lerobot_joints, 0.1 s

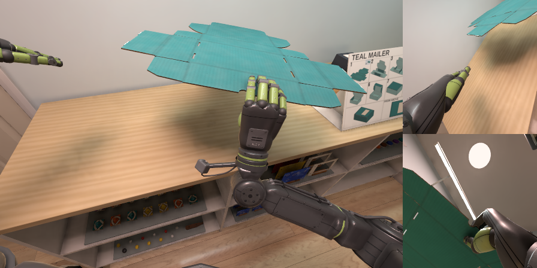R joints 46 23 -74 120 89 74 -94, 450 -22 1186, 95 2 31, -31 0 95, 0, tips 15 39 124, 20 51 126, 4 50 126, -12 49 121, -28 49 110. L joints 59 106 -23 113 108 -81 11, 332 436 1179, 2 -2 -100, -99 11 -2, 28, tips 56 -104 75, 26 -141 101, 5 -153 103, -18 -145 97, -40 -121 88. Torso joints 408. Base. Head 12 46. Camera 100 19 1379, 68 14 -72, 20 -98 0
{"right_j1.pos": 46.1, "right_j2.pos": 23.5, "right_j3.pos": -74.2, "right_j4.pos": 119.7, "right_j5.pos": 88.5, "right_j6.pos": 74.4, "right_j7.pos": -93.9, "right_grip.pos": 0, "right_thumb_x.pos": 15.3, "right_thumb_y.pos": 38.6, "right_thumb_z.pos": 123.9, "right_index_x.pos": 20.2, "right_index_y.pos": 51.0, "right_index_z.pos": 125.8, "right_middle_x.pos": 4.4, "right_middle_y.pos": 49.5, "right_middle_z.pos": 125.6, "right_ring_x.pos": -12.0, "right_ring_y.pos": 48.7, "right_ring_z.pos": 121.5, "right_little_x.pos": -28.3, "right_little_y.pos": 48.7, "right_little_z.pos": 109.6, "left_j1.pos": 58.9, "left_j2.pos": 106.3, "left_j3.pos": -23.4, "left_j4.pos": 113.4, "left_j5.pos": 107.6, "left_j6.pos": -81.2, "left_j7.pos": 11.4, "left_grip.pos": 29, "left_thumb_x.pos": 55.8, "left_thumb_y.pos": -103.8, "left_thumb_z.pos": 74.6, "left_index_x.pos": 26.3, "left_index_y.pos": -140.6, "left_index_z.pos": 100.7, "left_middle_x.pos": 4.7, "left_middle_y.pos": -153.3, "left_middle_z.pos": 102.7, "left_ring_x.pos": -17.5, "left_ring_y.pos": -144.7, "left_ring_z.pos": 97.4, "left_little_x.pos": -39.5, "left_little_y.pos": -120.6, "left_little_z.pos": 88.2, "t1.pos": 408.5, "forward.pos": 0.0, "left.pos": 0.0, "turn_left.pos": 0.0, "pan.pos": 11.5, "tilt.pos": 45.9}

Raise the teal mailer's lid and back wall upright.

{"right_j1.pos": 44.3, "right_j2.pos": 25.7, "right_j3.pos": -76.3, "right_j4.pos": 120.8, "right_j5.pos": 85.3, "right_j6.pos": 74.4, "right_j7.pos": -90.1, "right_grip.pos": 1, "right_thumb_x.pos": 18.0, "right_thumb_y.pos": 70.5, "right_thumb_z.pos": 108.0, "right_index_x.pos": 19.2, "right_index_y.pos": 30.0, "right_index_z.pos": 115.7, "right_middle_x.pos": 4.8, "right_middle_y.pos": 41.6, "right_middle_z.pos": 121.4, "right_ring_x.pos": -12.1, "right_ring_y.pos": 46.6, "right_ring_z.pos": 120.1, "right_little_x.pos": -27.8, "right_little_y.pos": 47.6, "right_little_z.pos": 109.3, "left_j1.pos": 61.5, "left_j2.pos": 105.9, "left_j3.pos": -36.5, "left_j4.pos": 112.4, "left_j5.pos": 107.4, "left_j6.pos": -70.7, "left_j7.pos": 1.9, "left_grip.pos": 29, "left_thumb_x.pos": 55.7, "left_thumb_y.pos": -103.6, "left_thumb_z.pos": 75.5, "left_index_x.pos": 26.9, "left_index_y.pos": -144.0, "left_index_z.pos": 96.3, "left_middle_x.pos": 4.8, "left_middle_y.pos": -153.8, "left_middle_z.pos": 102.3, "left_ring_x.pos": -18.0, "left_ring_y.pos": -145.6, "left_ring_z.pos": 96.9, "left_little_x.pos": -40.1, "left_little_y.pos": -122.7, "left_little_z.pos": 85.3, "t1.pos": 408.7, "forward.pos": 0.1, "left.pos": 0.0, "turn_left.pos": 0.0, "pan.pos": 11.5, "tilt.pos": 45.9}
